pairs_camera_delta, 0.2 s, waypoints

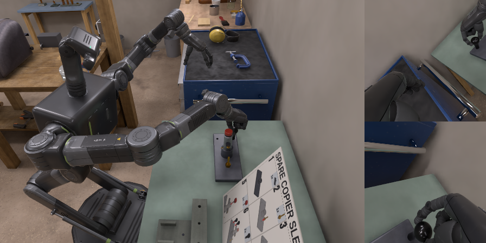R 217 36 1077, 6 76 65, 90 -33 30, 4, tips -2 34 124, 31 62 125, 6 45 69, -10 42 62, -22 40 57. L 70 -270 1196, 5 77 64, -95 -15 26, 96, tips 15 12 123, 21 -106 124, 4 -106 125, -13 -107 122, -28 -104 102. Base. Camera 1617, -6 -77 -64

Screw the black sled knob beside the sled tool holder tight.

R: position x=+0 y=+0 z=+0 grip=-4 thumb thumb_x=+15 thumb_y=+11 thumb_z=-2 index index_x=-8 index_y=-13 index_z=-4 middle middle_x=+0 middle_y=+0 middle_z=-1 ring ring_x=+0 ring_y=+0 ring_z=-1 little little_x=+0 little_y=+0 little_z=+0 | L: position x=+0 y=+0 z=+0 rotation rx=+0.0 ry=+0.0 rz=-0.1 | base forward=+0 left=+0 turn_left=+0.0
